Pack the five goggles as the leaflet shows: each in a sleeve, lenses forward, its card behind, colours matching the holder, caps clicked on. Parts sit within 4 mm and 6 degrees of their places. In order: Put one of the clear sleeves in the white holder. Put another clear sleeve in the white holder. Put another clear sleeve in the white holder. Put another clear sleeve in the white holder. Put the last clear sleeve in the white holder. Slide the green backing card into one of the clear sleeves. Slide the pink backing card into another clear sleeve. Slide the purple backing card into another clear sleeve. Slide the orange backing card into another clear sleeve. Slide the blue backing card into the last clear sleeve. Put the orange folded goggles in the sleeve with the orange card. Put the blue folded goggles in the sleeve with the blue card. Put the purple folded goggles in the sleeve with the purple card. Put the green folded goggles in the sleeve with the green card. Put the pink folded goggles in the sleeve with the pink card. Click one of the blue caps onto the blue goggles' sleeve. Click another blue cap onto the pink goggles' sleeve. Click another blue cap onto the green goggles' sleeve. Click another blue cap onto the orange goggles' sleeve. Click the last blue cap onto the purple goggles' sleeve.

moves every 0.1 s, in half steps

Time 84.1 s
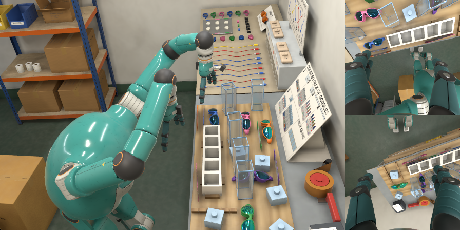C537 R478714506501600500537499593126t500425646i512574647m488574647e448691447 L514720581499600500464499407126t500575645i512426647m488426647e478696636

hold
B502502503
B506507509
B512515519
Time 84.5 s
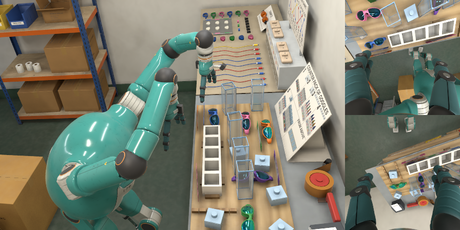C537 R480714508501600501535499594126t500425646i512574647m488574647e450691449 L515720583499600500466500406126t500575645i512426647m488426647e478696637

B517522528
B521527535
B524532540
B526534542
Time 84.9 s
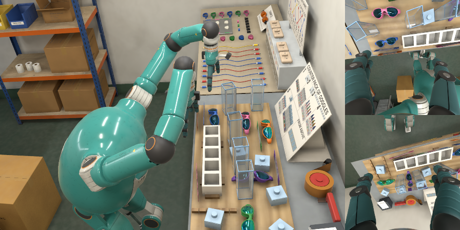C537 R497714527501600501525499597126t500425646i512574647m488574647e471691463 L523720606499600500476500403126t500575645i512426647m488426647e480697653

B526534543
B525532542
B522529538
B519525532
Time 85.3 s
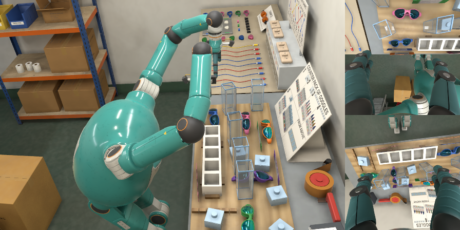C537 R512714549500600500513500599126t500425646i512574647m488574647e494691483 L528721631499600499488499401126t500575645i512426647m488426647e480697673

B515519524
B510512515
B504505506
hold
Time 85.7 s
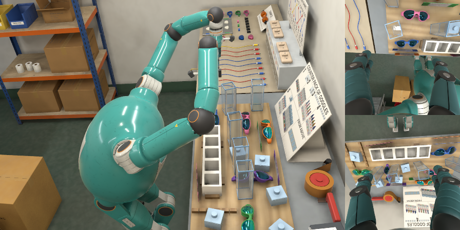C537 R516714557500600500509500600126t500425646i512574647m488574647e503691493 L530721639499600499492499400126t500575645i512426647m488426647e479697682

hold
hold
hold
hold
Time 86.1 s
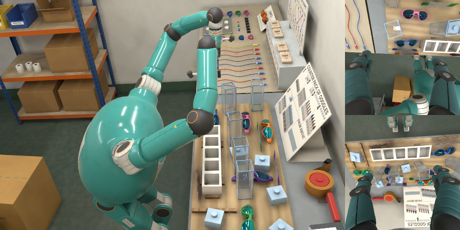C537 R516714557501600501509499600126t500425646i512574647m488574647e503691492 L529721639499600500492499400126t500575645i512426647m488426647e479696681

hold
hold
R493506477e487488472 L505512478500506500500t500497501i500502501m500502501
R487512452500500498500e473482437 L512526456500516500500t500488504i500509503m500509503
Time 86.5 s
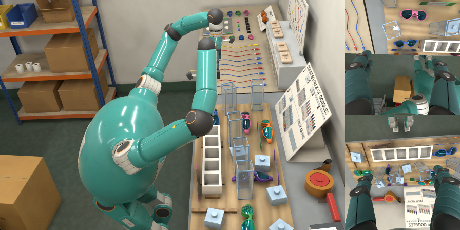C537 R515715554501600500509500600126t500425646i512574647m488574647e502690490 L530722636499600499488499401126t500573646i512427647m488427647e480696681

R479516421501500496500e458480407 L517536432500538500500t500493500i500507500m500507500
R474520397501500494500e454494392 L519544415500562500500t500491499i500510499m500510499
R469524386498500492500e452514384 L519548407500576498500t500494497i500507498m500507498
R469528384498500492500e447526387 L522550409500580498500t500494499i500509499m500509499
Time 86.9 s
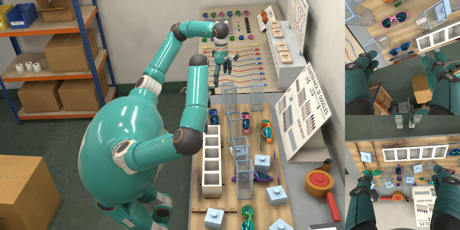C537 R509720531506600500509499600126t500425646i512574647m488574647e492689467 L534732618500600500445500417106t500562646i512439647m488439647e488694674

R469528384498500492500e437532389 L522552411500580500500t500494499i500511499m500511499
R466524383500500490500 L522550409500580500500t500493500i500511500m500511500
R466526383498500490500 L520548409498578499500t500493500i500505500m500505500
R466528381498500490500 L521546413498576499500t500493500i500503500m500503500e551504445
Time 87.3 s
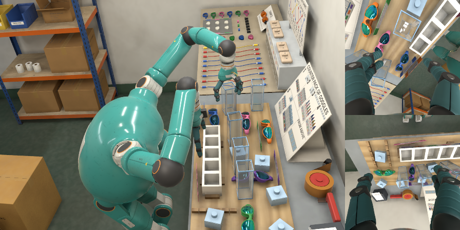C537 R502726506514599500509499600126t500425646i512574647m488574647e476698444 L538743598500600500407500463087t500554646i512449647m488449647e500694663

R468528382498500490500 L517542424500562500500t500496501i500508500m500508500
R468526382498502490500 L514536435500546500500t500502500i500502500m500502500
R466526383498502490500 L511528452498526500500t500501500i500502500m500502500
R467526385498500490500 L509518467498512499500t500498499i500497500m500497500
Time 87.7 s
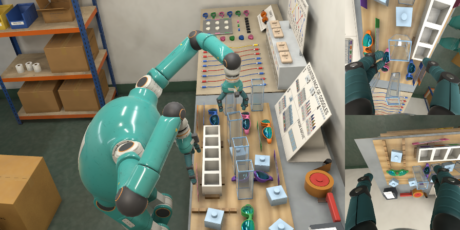C537 R495732480522598499509499600126t500425646i512574647m488574647e448708428 L541750585499600500400499491083t500553646i512453647m488453647e508696652

R470524396498500492500 L504508483i500498500m500498500
R473520410499500494500e388540493 Lt500498500
R478516425
R485512446 L500500502
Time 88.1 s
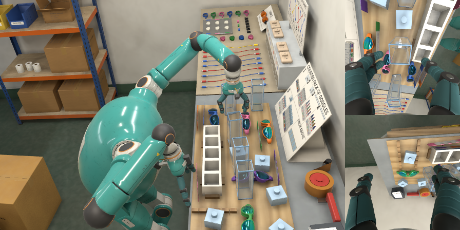C537 R489736462526597498509499600126t500425646i512574647m488574647e423717426 L542751584500600499400500492082t500550646i512452647m488452647e509697651

R493506469
hold
hold
hold
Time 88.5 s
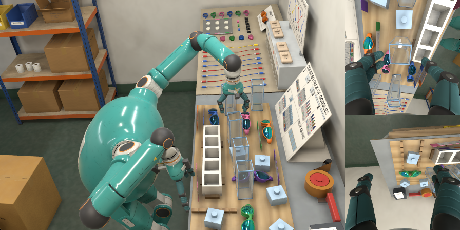C537 R488737459525597498509500600126t500425646i512574647m488574647e419718426 L542751584500600499400500492082t500550646i512452647m488452647e509696651

L505530503
L508558506e508518506
L506560507e507516504
L503542503500502500500t500496500i500504500m500504500
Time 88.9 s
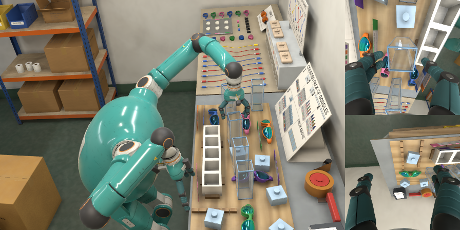C537 R488737459525597498509500600126t500425646i512574647m488574647e419718426 L543761585500600500400500492081t500550646i512452647m488452647e510699652

L500530500t500488500i500512500m500512500
L500520500i500512500m500512500
Lt500492500i500512500m500512500
L500498500t500496500i500505500m500505500
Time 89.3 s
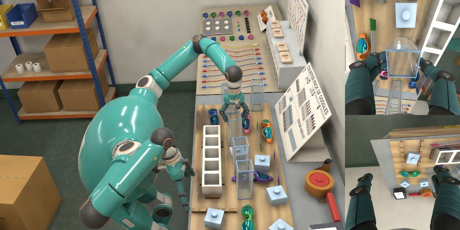C537 R488737459525597498509500600126t500425646i512574647m488574647e419718426 L543764585500600500400500493058t500539646i512464647m488464647e511701652

L498476499t500496500i500505500m500505500
L497454497500494500500t500488498i500508499m500507499
L491436486500470500500t500476494i500517497m500517497
L484432475499442502500t500466488i500525493m500525493e488460474
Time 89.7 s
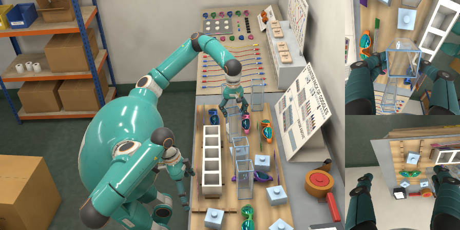C537 R488737459525597498509500600126t500425646i512574647m488574647e419718426 L541754583500600499403500477054t500536645i512465647m488465647e510698651

L480442466499420504500t500468489e486456468
L476458460499412504500t500467489i500528492m500527492e488462468
L473468457499406504500t500468490i500527493m500527493e490464465
L473476453499404504500t500469490e490466465
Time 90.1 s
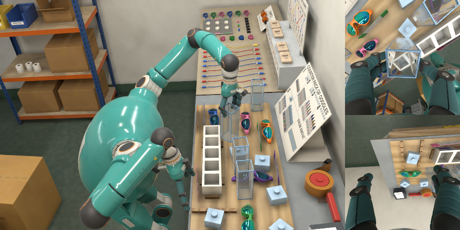C537 R488737459525597498509500600126t500425646i512574647m488574647e419718426 L536745574497600498438497422053t500536645i512465647m488466647e507689644

L473480453499406504500e487466464
R500502500 L470484452499406506500e487468462
L470488452500406508500e496482464
L470490450502404508500t500470491i500526493m500526493e500488465
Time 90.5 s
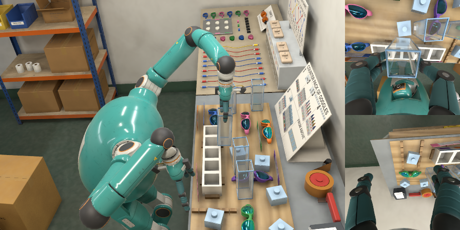C537 R488737459525597498509500600126t500425646i512574647m488574647e419718426 L530742563495600496504496400053t500536645i512465647m488466647e505683636

L470494450502404508500e504494464
L470492450502406508500e507500468
L470496450502406508500e504498466
L470496450504406509500e502496463
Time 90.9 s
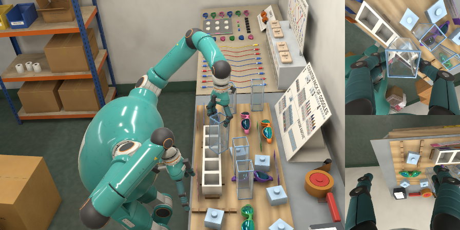C537 R488737459525597498509500600126t500425646i512574647m488574647e419718426 L523740552493600494568500427053t500536645i512465647m488466647e506682628

L470498450504406509500e505500462
L470500450504410509500e502496463
L470506450504422507500e499496461
L470514452504440507500e503504462
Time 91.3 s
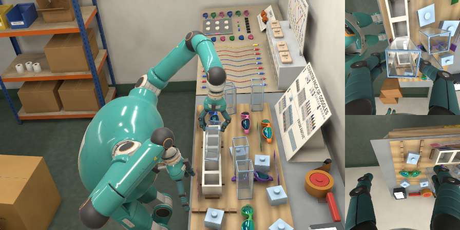C537 R488737459525597498509500600126t500425646i512574647m488574647e419718426 L516741541491599493598508479053t500536645i512465647m488466647e506681620

L479520464501464504500
L489520480499486502500
L495514495
L498506499500500500500
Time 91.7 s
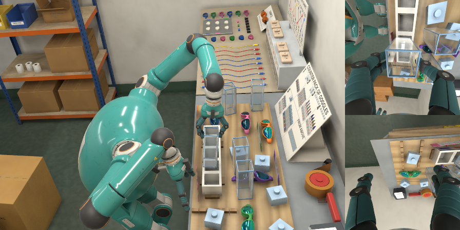C537 R488737459525597498509500600126t500425646i512574647m488574647e419718426 L514745537490599491599509490053t500536645i512465647m488466647e507682616

L500500500
hold
hold
hold
L504500501
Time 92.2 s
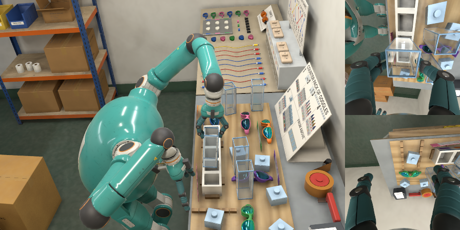C537 R488737459525597498509500600126t500425646i512574647m488574647e419718426 L514745537490599492599509490053t500536645i512465647m488466647e507682616

L508504500502500501500
L508514500
L504522499
L500520500
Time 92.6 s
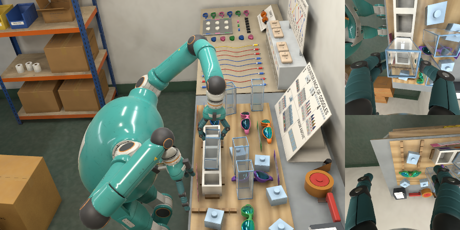C537 R488737459525597498509500600126t500425646i512574647m488574647e419718426 L515748537489599493599510490053t500536645i512465647m488466647e508684615

L500512500
L505504503
L505502505500500498500
L498502499504498493500
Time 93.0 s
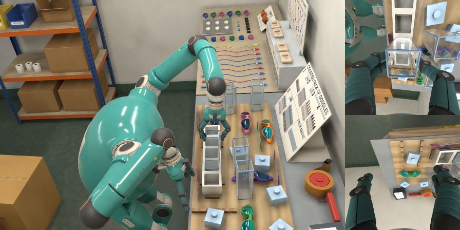C537 R488737459525597498509500600126t500425646i512574647m488574647e419718426 L516749538490599493599509491053t500536645i512465647m488466647e509684615

L487504489510498489500
L482506484511500487500
L482510484509500488500e493496469
L489522490506500492500e508512482
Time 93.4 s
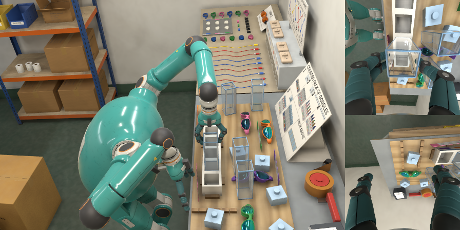C537 R488737459526597498509500600126t500425646i512574647m488574647e419718426 L513751535499600500600501492053t500536645i512465647m488466647e506682609

L495538497e516520490
L498546499
L500546498
L500536500
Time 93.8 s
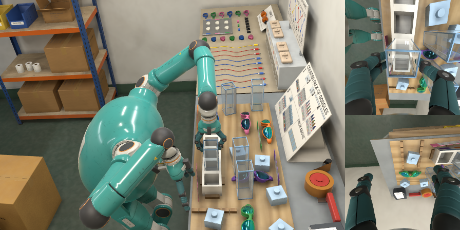C537 R488737459525597498509500600126t500425646i512574647m488574647e419718426 L512761535499600501600501492053t500536645i512465647m488466647e509686607

L500526500
L500514500
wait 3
Lt500485497i500513498m500513498
Lt500501500i500501500m500501500
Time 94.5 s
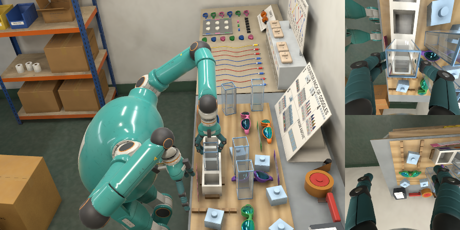C537 R488737459525597498509500600126t500425646i512574647m488574647e419718426 L512763535499600501600501492054t500536645i512465647m488465647e510687607

Lt500501500i500499500m500499500
Lt500502500i500497500m500497500
Lt500502500i500496500m500496500
Lt500507500i500492500m500492500
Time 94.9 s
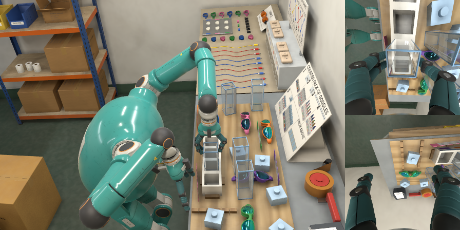C537 R488737459525597498509500600126t500425646i512574647m488574647e419718426 L512763535499600501600501492061t500540645i512462647m488462647e510687607

Lt500509500i500491500m500491500
Lt500506500
Lt500503500
hold
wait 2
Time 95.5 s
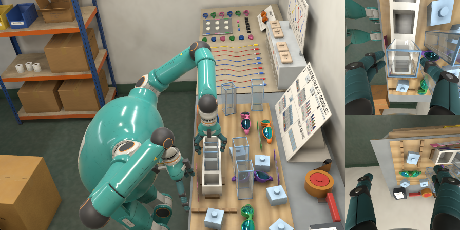C537 R488737459525597498509500600126t500425646i512574647m488574647e419718426 L512763535499600501600501492076t500547645i512454647m488454647e510687607

L500488500
L502470500
L512454491496500499500t500501500i500499500m500499500
L529446477490498500500
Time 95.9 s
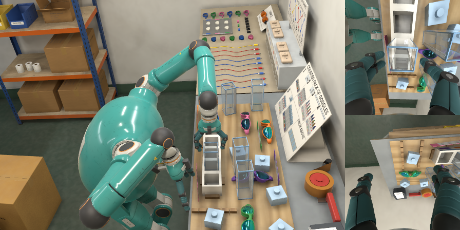C537 R488737459525597498509500600126t500425646i512574647m488574647e419718426 L513757534500600500600500491077t500547645i512454647m488454647e509686607

L552454459484496502500t500503500i500497500m500497500
L571474444478494501500
L580490436473494500500
L580500438471494501500
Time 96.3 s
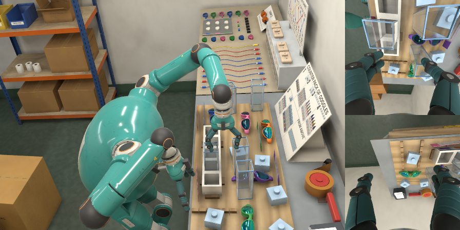C537 R488737459525597498509500600126t500425646i512574647m488574647e419718426 L527751522499599484600500495081t500550645i512451647m488452647e512690604

L569506445475496500500
L557510454482496500500
L543508465487498499500
L533506474491498498500
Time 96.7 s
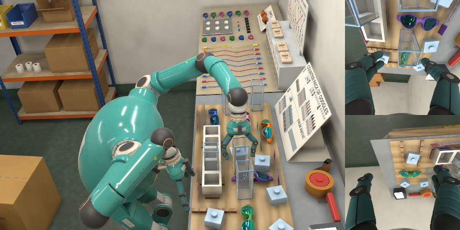C537 R488737459525597498509500600126t500425646i512574647m488574647e419718426 L540752512499596471600500498082t500550645i512451647m488451647e515698599

L519504483
L507502494
L502500500500500500500
hold
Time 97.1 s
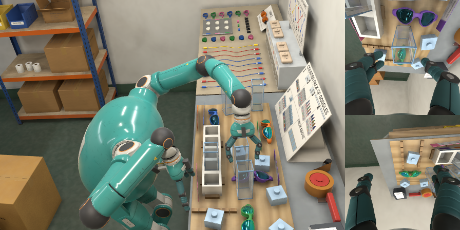C537 R488737459525597498509500600126t500425646i512574647m488574647e419718426 L543753510500595469600500499082t500550645i512451647m488451647e516700597

hold
hold
L503524493
L505548486
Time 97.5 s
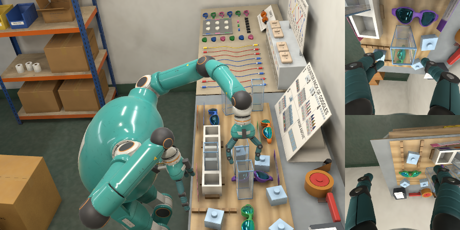C537 R488737459526597498509500600126t500425646i512574647m488574647e419718426 L543756509500595469600500499082t500550645i512451647m488451647e516700597

L503552485
L501540485t500494500i500504500m500504500
L500526490t500487500i500512500m500512500
L501518496
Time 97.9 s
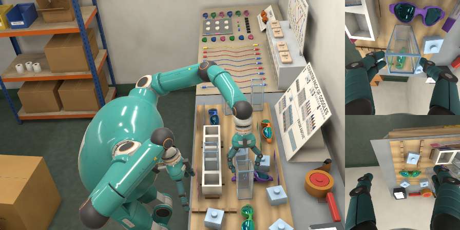C537 R488737459525597498509500600126t500425646i512574647m488574647e419718426 L543764506500595469600500499067t500542645i512458647m488458647e517705594

L500508498t500492500i500512500m500512500
L500498498t500498500i500502500m500502500
L498478500t500487498i500509499m500509499
L496456501t500474493i500517496m500517496
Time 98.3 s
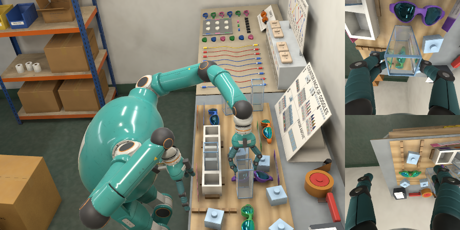C537 R488737459525597498509500600126t500425646i512574647m488574647e419718426 L543761506500595469600500499055t500536645i512464647m488464647e517705594

L487430505499502502500t500467489i500525493m500525493e485466506
L472416513495504505500t500469490e486458518
L450420522493506506500t500467489i500527493m500527493
L427438531494506508500
